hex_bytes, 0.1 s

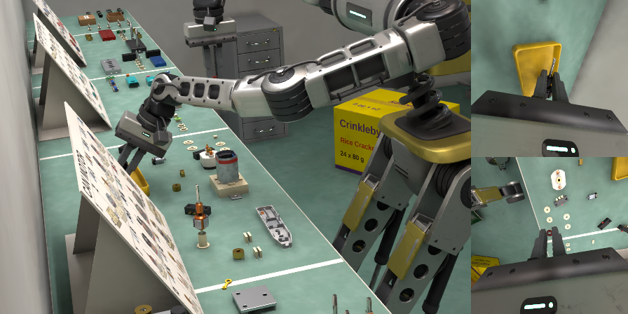R -84 451 1660, 0 100 0, -96 0 -28, 11. L -286 594 1452, -57 82 -4, -81 -57 -11, 11. Base. Camera 642, -3 37 93, 100 8 0

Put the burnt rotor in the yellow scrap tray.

800800800800800800FEE8097E5836800800800FFF800800800
